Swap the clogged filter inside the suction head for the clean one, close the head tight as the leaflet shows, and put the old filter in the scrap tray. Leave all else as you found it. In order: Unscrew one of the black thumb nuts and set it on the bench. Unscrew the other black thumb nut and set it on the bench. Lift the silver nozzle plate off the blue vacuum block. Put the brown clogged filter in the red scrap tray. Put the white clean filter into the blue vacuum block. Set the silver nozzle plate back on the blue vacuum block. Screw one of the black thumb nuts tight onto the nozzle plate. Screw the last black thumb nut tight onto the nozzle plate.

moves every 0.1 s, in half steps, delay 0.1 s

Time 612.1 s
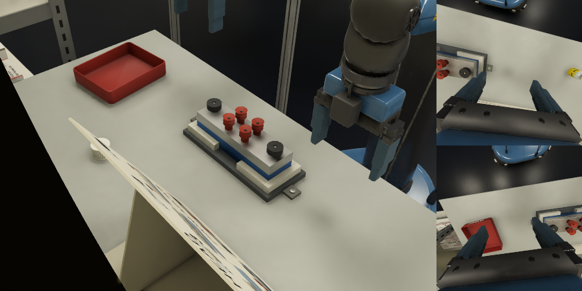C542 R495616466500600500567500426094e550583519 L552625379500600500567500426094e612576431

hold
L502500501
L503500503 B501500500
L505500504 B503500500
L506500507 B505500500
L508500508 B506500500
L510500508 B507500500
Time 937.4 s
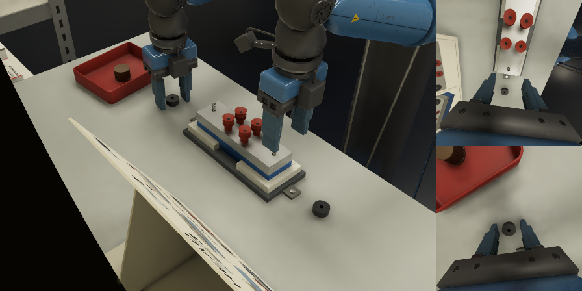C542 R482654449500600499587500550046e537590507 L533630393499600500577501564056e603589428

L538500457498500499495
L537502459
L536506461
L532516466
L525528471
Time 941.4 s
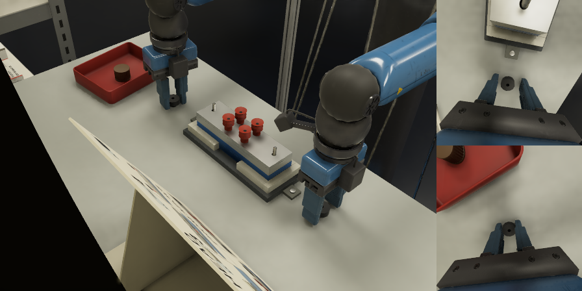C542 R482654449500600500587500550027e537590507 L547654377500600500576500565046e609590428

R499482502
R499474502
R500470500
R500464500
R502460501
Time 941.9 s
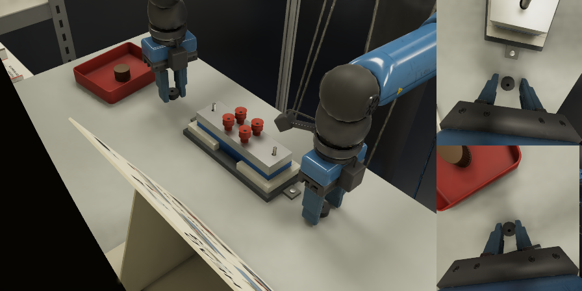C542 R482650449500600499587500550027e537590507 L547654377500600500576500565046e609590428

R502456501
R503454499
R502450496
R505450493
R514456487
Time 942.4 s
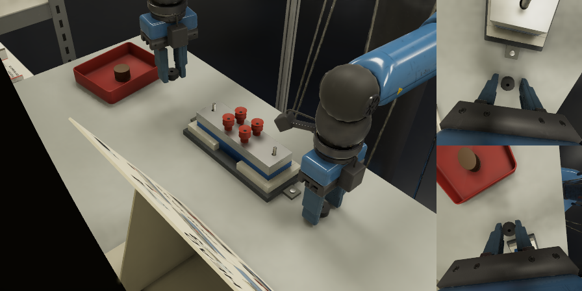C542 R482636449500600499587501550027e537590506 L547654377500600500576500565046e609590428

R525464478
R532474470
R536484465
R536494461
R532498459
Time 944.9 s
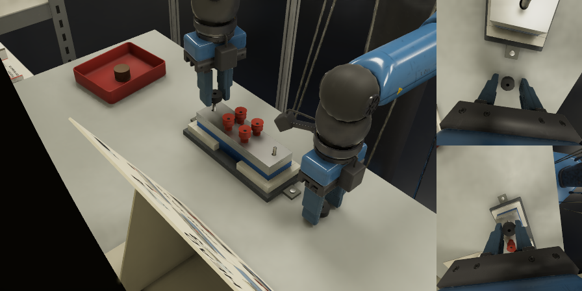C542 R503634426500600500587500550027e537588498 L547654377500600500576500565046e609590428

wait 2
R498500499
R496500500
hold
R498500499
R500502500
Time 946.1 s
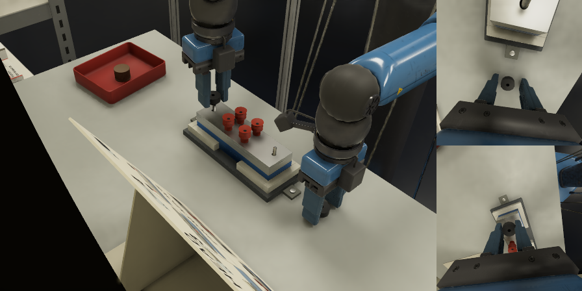C542 R502635426500600500587500550027e537588498 L547654377500600500576500565046e609590428

R500502500
R500500500
hold
hold
hold
hold
hold
hold
hold
R502500501
R502502501
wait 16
R502504501
hold
R500504500
hold
R499506502
R501504503
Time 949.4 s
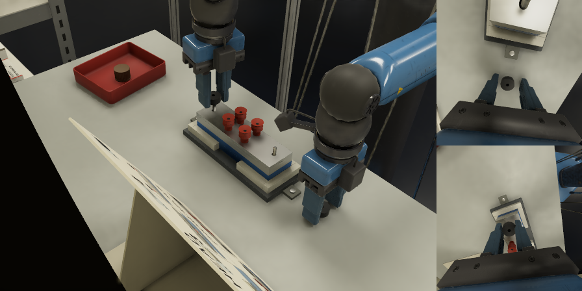C542 R503635426500600499587500550027e537588498 L547654377500600500576500565046e609590428

hold
R502504501
R502506501
R503506499
R503504499
R501504498
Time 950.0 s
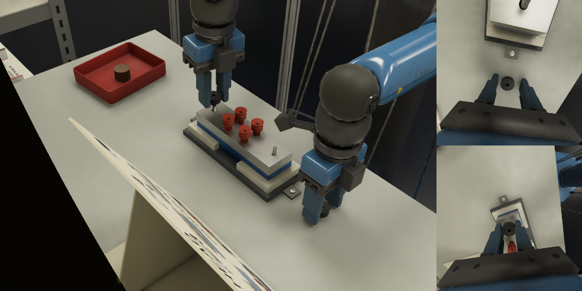C542 R503635426500600499587501550027e537588498 L547654377500600500576500565046e609590428

R499504497
R498504499
hold
R499502502
R499504502
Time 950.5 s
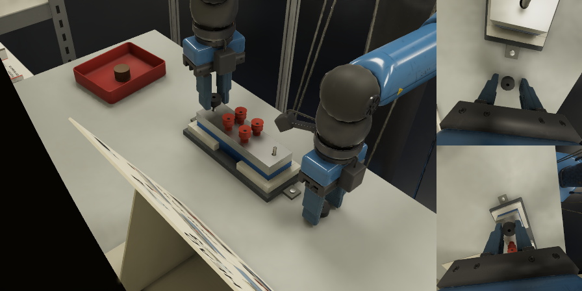C542 R503636426500600500587500550027e537588498 L547654377500600500576500565046e609590428

R500504500
R500504500
R500504500
R500504500501500498500
R499504502
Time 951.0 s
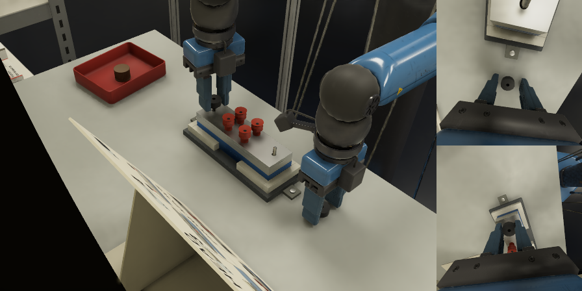C542 R503637426500600500587500550027e537588498 L547654377500600500576500565046e609590428

R500504500
R500504500
R500504500
R500504500
R500506500
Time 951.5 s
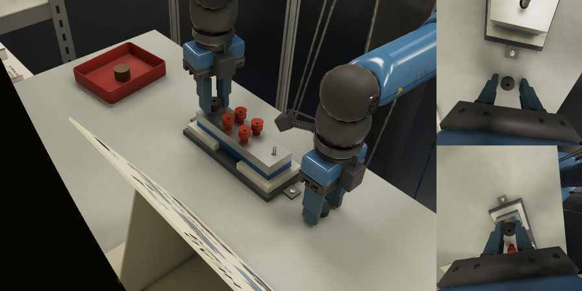C542 R503638426501600500587499550027e537588498 L547654377500600500576500565046e609590428

R500508500
R500508500500500500500
R500506500
hold
hold
R499504502
R500500500
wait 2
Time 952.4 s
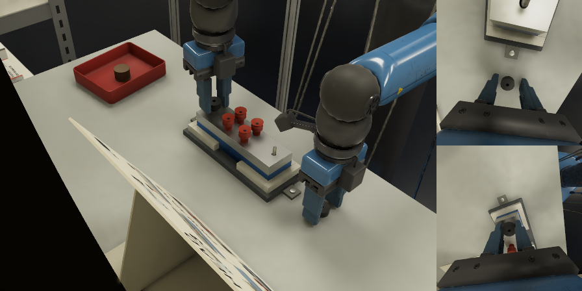C542 R503638426501600500587500550027e537589498 L547654377500600500576500565046e609590428

hold
hold
R500500500500500500505
hold
hold
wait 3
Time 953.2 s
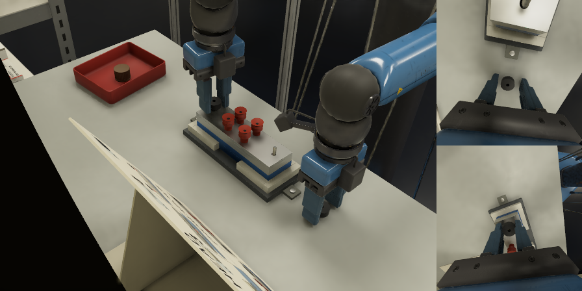C542 R503638426501600500587500550027e537588498 L547654377500600500576500565046e609590428

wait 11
R500500500500506500500
R500500500500520500500
R500500500500528500500
R500500500500530500500
R500500500500530500500
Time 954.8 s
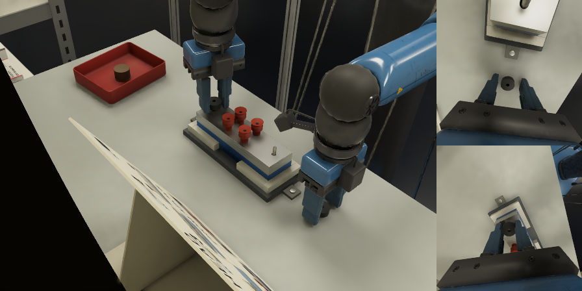C542 R503638426500600500592500539027e537588498 L547654377500600500576500565046e609590428

R500500500500530500500
R500500500500530500500
R500500500500530500500
R500500500500530500500
R500500500500530500500
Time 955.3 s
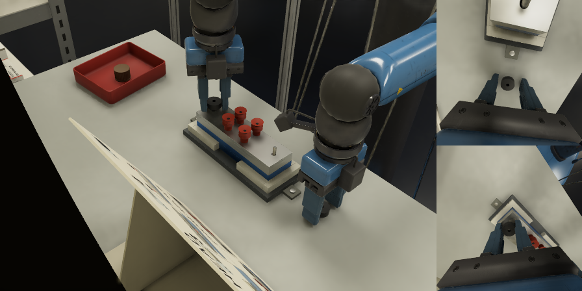C542 R503638426500600499600500507027e537588498 L547654377500600500576500565046e609590428

R500500500500530500500
R500500500500530500500
R500500500500530500500
R500500500500530500500
R500500500500530500500
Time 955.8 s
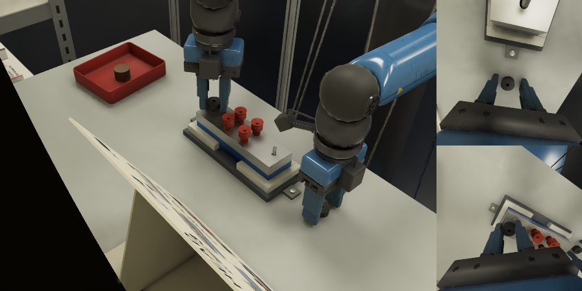C542 R503638426500600499598500478027e537589498 L547654377500600500576500565046e609590428

R500500500501528498500
R500500500501528498500
R500500500500530500500
R500500500500524500500
hold
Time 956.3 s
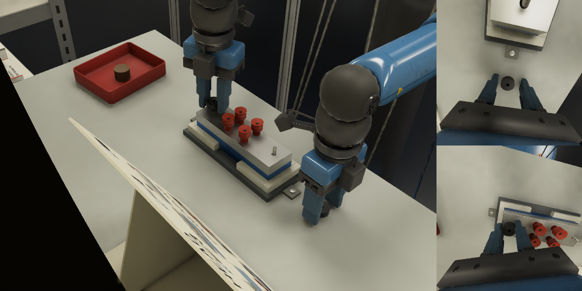C542 R503638426500600500588500452027e537588498 L547654377500600500576500565046e609590428

R500500500500502500500
hold
hold
R500500500500516500500
R500500500500544500500
R500500500500564500500
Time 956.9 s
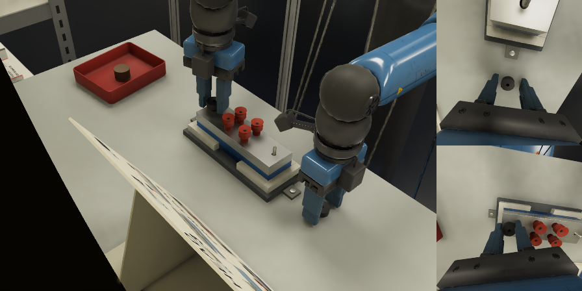C542 R503638426500600500584500446027e537588498 L547654377500600500576500565046e609590428

R500500500500570500500
R500500500500570500500
R500500500500570500500
R500500500500570500500
R500500500501570498500
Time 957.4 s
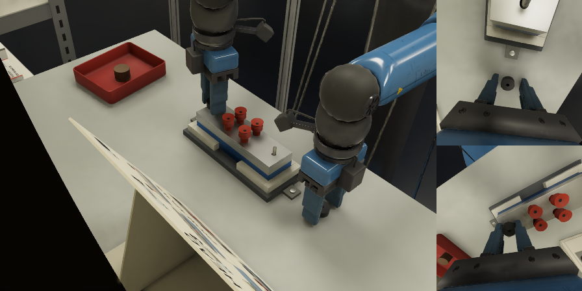C542 R503638426500600500534500406027e537589498 L547654377500600500576500565046e609590428

R500500500501570498500
R500500500500570500500
R500500500500570500500
R500500500500570500500
R500500500502570501500
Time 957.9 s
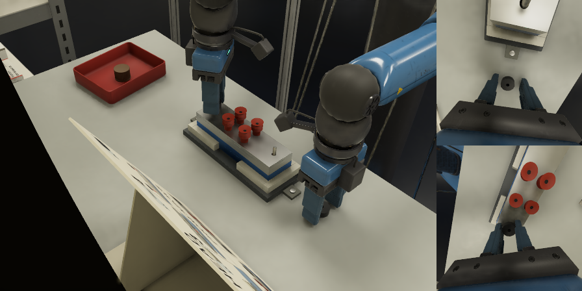C542 R503639426500600500467500405027e537589498 L547654377500600500576500565046e609590428

R500500500502570501500
R500500500500570500500
R500500500501570498500
R500500500501570498500
R500500500500570500500
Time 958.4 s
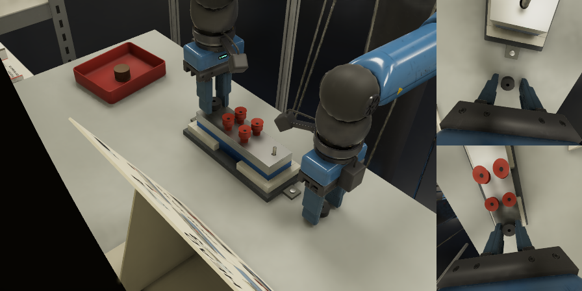C542 R503639426500600500419500441027e537588498 L547654377500600500576500565046e609590428

R500500500500554500500
R500500500500526500500
hold
hold
R500500500500500500515
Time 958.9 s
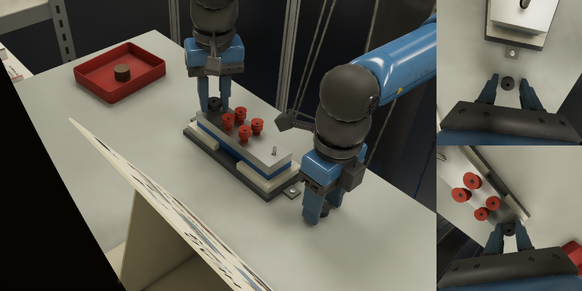C542 R503639426500600500401500483027e537589498 L547654377500600500576500565046e609590428

hold
hold
hold
hold
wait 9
R500498500500486500500
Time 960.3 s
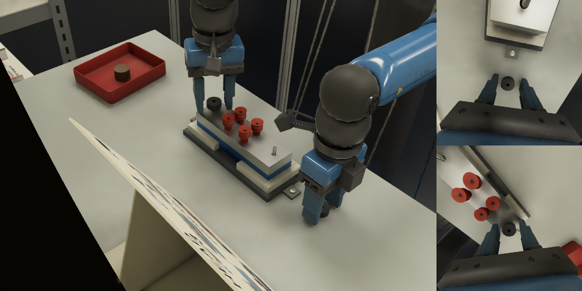C542 R503639426500600500401500483042e537589498 L547654377500600500576500565046e609590428

R500500500500462500500
R500500500500446500500
R500500500500440500500
R500498500500440500500
R500498500500440500500
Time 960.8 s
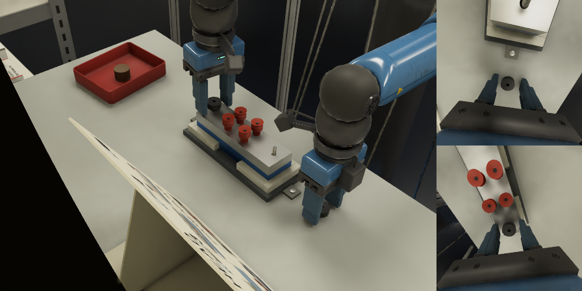C542 R503639426500600500417500444042e537588498 L547654377500600500576500565046e609590428

R502500501498440499500
R502500501498440499500
R500500500500440500500
R500500500500440500500
R500500500500440500500
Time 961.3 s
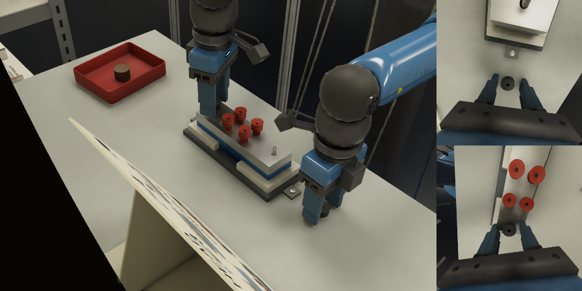C542 R503639426501600500462500407042e537589498 L547654377500600500576500565046e609590428

R499498502500440500500
R499498502500440500500
R500500500500442500500
R500500500500442500500
R500500500499440502500
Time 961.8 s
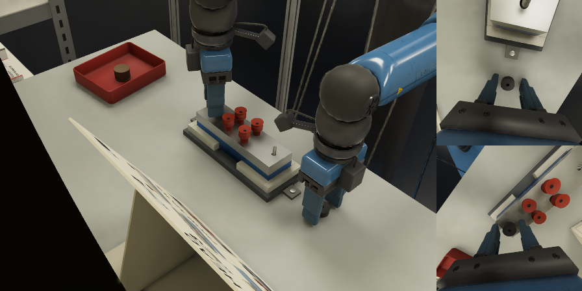C542 R503639426501600500519500402042e537588498 L547654377500600500576500565046e609590428

R500500500499440502500
R503500499500440500500
R502498501500440500500
R500498500500440500500
R500500500500440500500
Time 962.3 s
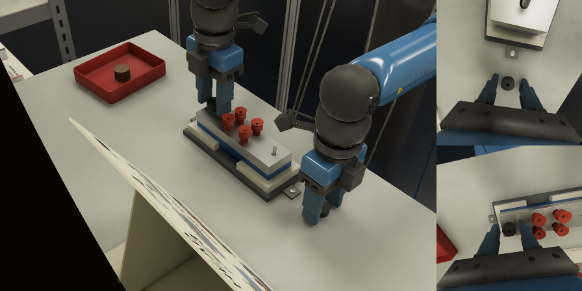C542 R503638426500600500570500429042e537589498 L547654377500600500576500565046e609590428

R500500500500440500500
R499500502500440500500
R499500502500440500500
R500500500500440500500
R500500500500440500500
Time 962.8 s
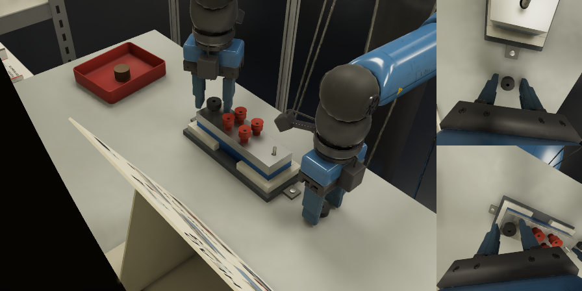C542 R503639426500600500596500473042e537589498 L547654377500600500576500565046e609590428

R500498500500440500500
R500498500500454500500
R501500498500480500500
hold
hold
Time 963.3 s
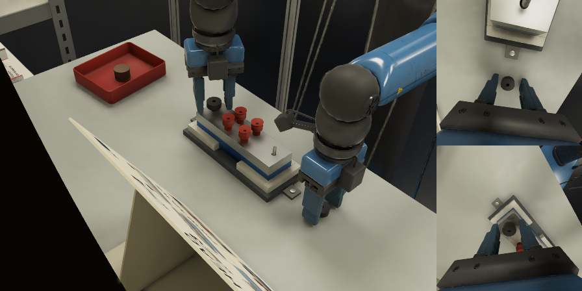C542 R503639426501600500599499517042e537588498 L547654377500600500576500565046e609590428

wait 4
R499498502500500500495
hold
R500500500
R500500500500500500495
hold
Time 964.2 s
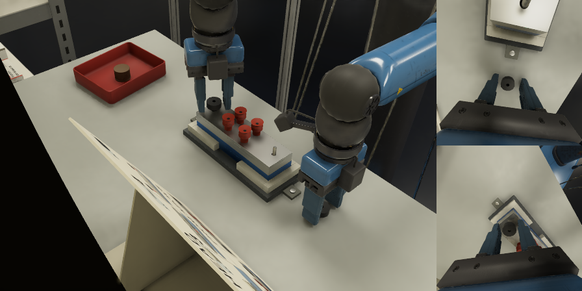C542 R503639426501600500599499517032e537588498 L547654377500600500576500565046e609590428

R502500501500500500495
hold
R500500500500500500495
hold
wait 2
R500500500500500500505
